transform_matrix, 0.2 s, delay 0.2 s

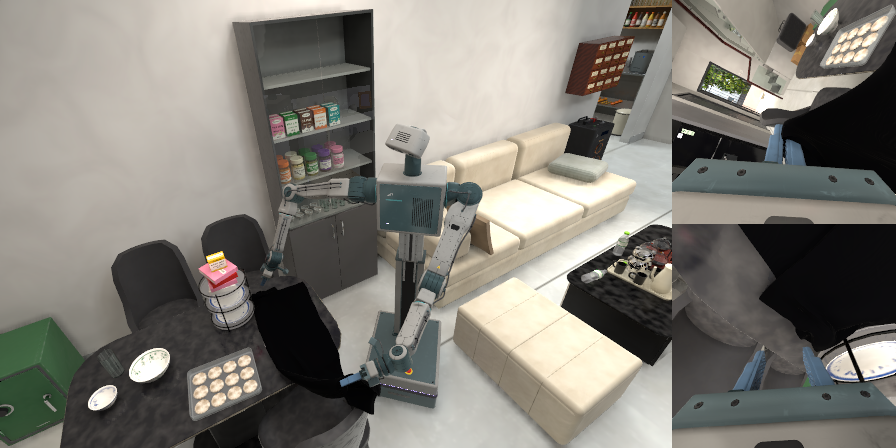R 190 -804 841, 4 -50 -86, 98 17 -6, 50. L 823 -130 1076, 49 -84 -24, -48 -3 -88, 3. Camera 1448 114 2162, -79 -28 -55, -28 96 -8
right matrix: -0.179 0.983 0.035 0.190 0.848 0.173 -0.501 -0.804 -0.498 -0.060 -0.865 0.841; gripper: 0.050
left matrix: -0.725 -0.481 0.492 0.823 -0.547 -0.031 -0.836 -0.130 0.418 -0.876 -0.241 1.076; gripper: 0.003

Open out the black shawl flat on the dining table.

right matrix: -0.002 1.000 -0.004 0.180 0.880 0.000 -0.475 -0.778 -0.475 -0.004 -0.880 0.845
left matrix: -0.724 -0.483 0.492 0.823 -0.547 -0.033 -0.837 -0.130 0.420 -0.875 -0.240 1.077; gripper: 0.000
